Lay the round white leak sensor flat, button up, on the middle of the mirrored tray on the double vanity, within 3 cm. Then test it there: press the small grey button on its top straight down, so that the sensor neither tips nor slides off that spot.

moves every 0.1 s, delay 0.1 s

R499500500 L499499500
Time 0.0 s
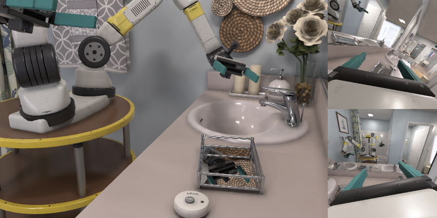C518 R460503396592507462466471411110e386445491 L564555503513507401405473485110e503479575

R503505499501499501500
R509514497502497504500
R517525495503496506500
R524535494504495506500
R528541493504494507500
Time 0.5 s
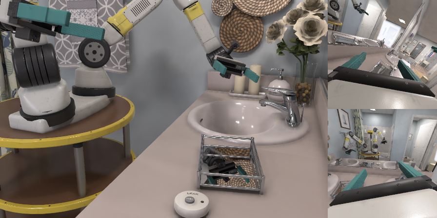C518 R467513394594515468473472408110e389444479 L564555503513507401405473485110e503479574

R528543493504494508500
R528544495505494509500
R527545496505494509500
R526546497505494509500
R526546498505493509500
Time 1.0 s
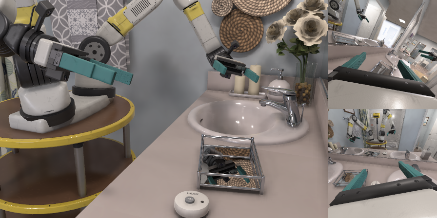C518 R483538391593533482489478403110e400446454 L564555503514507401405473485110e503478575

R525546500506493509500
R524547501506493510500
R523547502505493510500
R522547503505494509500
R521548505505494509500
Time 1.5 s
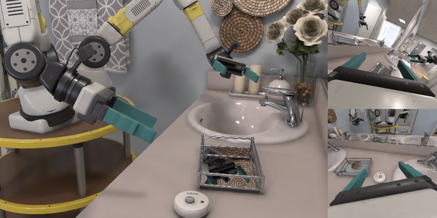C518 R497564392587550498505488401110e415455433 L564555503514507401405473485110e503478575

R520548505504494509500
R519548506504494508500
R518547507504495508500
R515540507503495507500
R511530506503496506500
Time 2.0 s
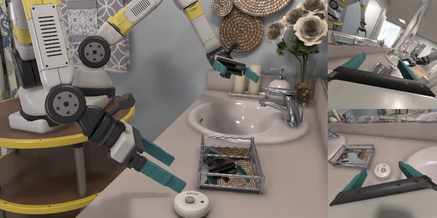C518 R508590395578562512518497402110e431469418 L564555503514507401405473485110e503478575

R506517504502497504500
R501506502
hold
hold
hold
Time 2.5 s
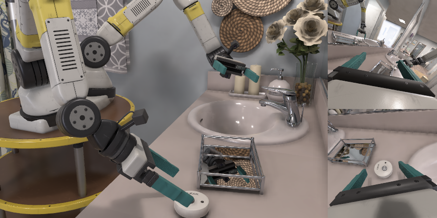C518 R509594396575564515520500402110e434472417 L564555503513507401405473485110e503478575

hold
hold
R499499501
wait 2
R500500501
R505507502
R511515503
R515521503
R515524503
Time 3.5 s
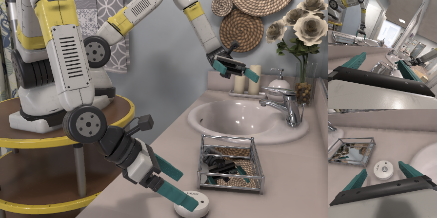C518 R514600397575564516521500402110e438476414 L564555503513507401405473485110e503478575

R510520503
R505512502500500500460
R502506501500501500460
R500503501500501500460
R499501500
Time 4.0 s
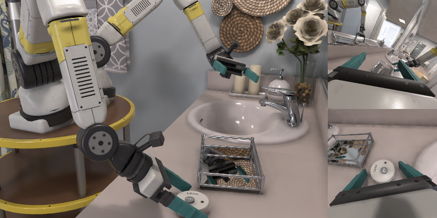C518 R517607398575565515520500402091e442482411 L564555503513507401405473485110e503478575

R499500500500500500475
hold
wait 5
R500490503
R503478507
R508466513500501500500
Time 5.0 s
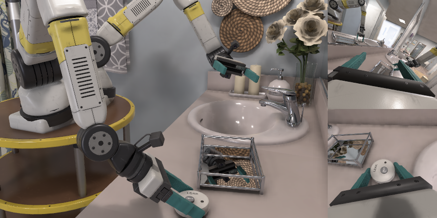C518 R517605398575565515520500402078e441478414 L564555503513507401405473485110e503478575

R513461520500502500500
R519467530500503500500
R523478538500503500500
R526489542500503500500
R527496543500503500500
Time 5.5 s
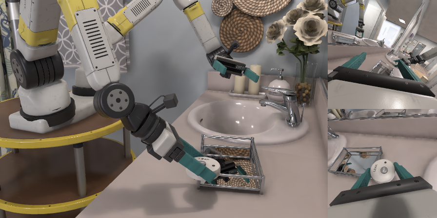C518 R527589413575565511515500401078e441467427 L564555503513507401405473485110e503478575

R528499544500503500500
R527500544500503500500
R526503543500503499500
R525507540500502499500
R519509531500502500500
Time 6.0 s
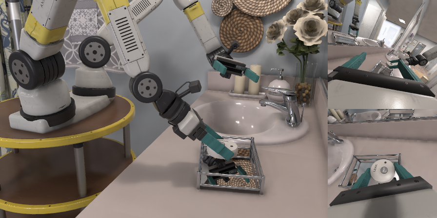C518 R543590437576565508510500400078e455467441 L564555503513507401405473485110e503478575

R512510520500502500500
R505506510
hold
hold
R499499499500501500500
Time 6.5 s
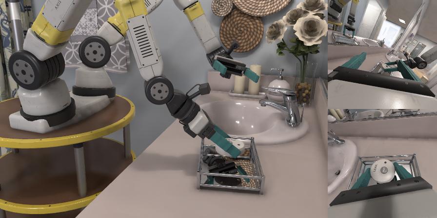C518 R547594445576565506508500400078e460469445 L564555503513507401405473485110e503478575

hold
hold
R499499500
hold
R499504500
R499512500
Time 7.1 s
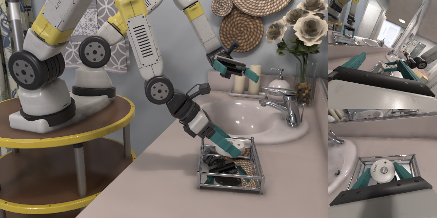C518 R548594444576565505507500400078e461469445 L564555503513507401405473485110e503478575

R500518500e514515493
R500518501
R499515500
R498511500
R498507500
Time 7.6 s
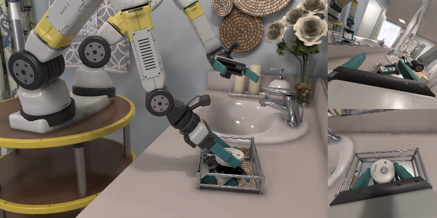C518 R548603445576565506507500400078e467476443 L564555503513507401405473485110e503478575

R499503500
R499501500500499500514
hold
R499501500500500500500
hold
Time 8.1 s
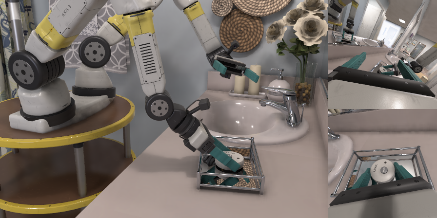C518 R548604445576565506508500400083e468477443 L564555503513507401405473485110e503478575

hold
hold
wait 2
R499489500500500499500
R499479500500500498500
R498477499501500497500
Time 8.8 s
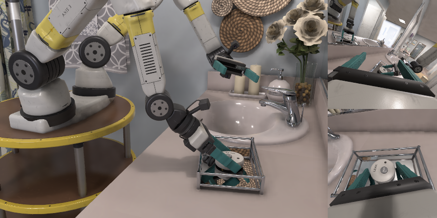C518 R548602445577564506508500400092e466474444 L564555503513507401405473485110e503478575

R497480498501500497460
R495486496500500498460
R494493497500500499460
R495498497500500500500
R498499499
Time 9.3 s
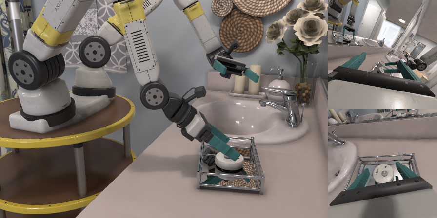C518 R546594443579561506508500400089e461470443 L564555503513507401405473485110e503478575

R499499500500500500460
R499499500500500500460
R499499500500500500463
hold
hold
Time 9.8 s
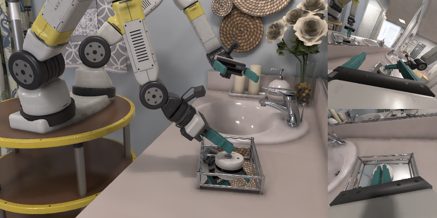C518 R546594443579562506508500400000e461470443 L564555503513507401405473485110e503478575

R499503499
R499507499
R499508500
R499506500
R499504500
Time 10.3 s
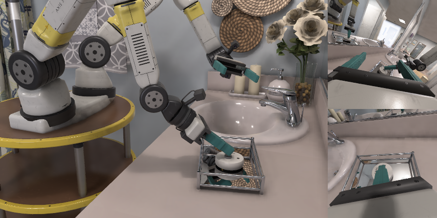C518 R546597443579562506508500400000e463472442 L564555503513507401405473485110e503478575

R498504500
hold
R498503500
hold
hold
R498493500
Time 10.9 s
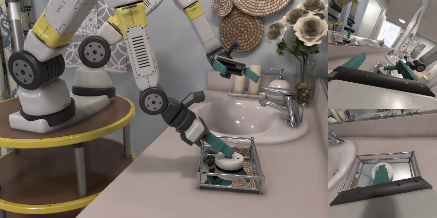C518 R546598443579561506508500400000e463473442 L564555503513507401405473485110e503478575

R496481500
R489466500
R480458499500500501540
R468461498500500502540
R461468497500500502540
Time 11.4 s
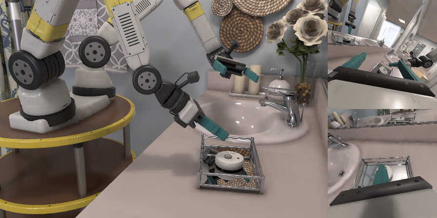C518 R538581443578563506507500400000e446459446 L564555503513507401405473485110e503478575

R466477498500500502540
R476484498500500502540
R488492499500500501540
R495498500500500500540
R498500500500500500537
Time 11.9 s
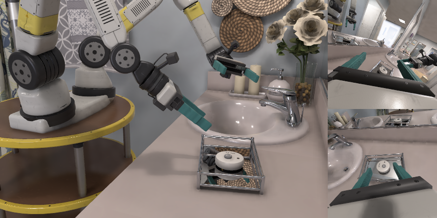C518 R527574442576564505507500400093e433453448 L564555503513507401405473485110e503478575

R499499500
hold
hold
hold
hold
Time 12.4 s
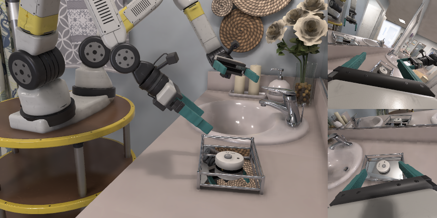C518 R527574442576564505507500400110e433453448 L564555503513507401405473485110e503478575

hold
hold
hold
hold
hold
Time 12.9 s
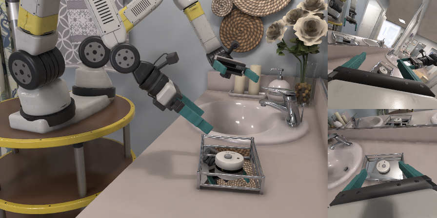C518 R527574442576564505507500400110e433453448 L564555503513507401405473485110e503478575

done
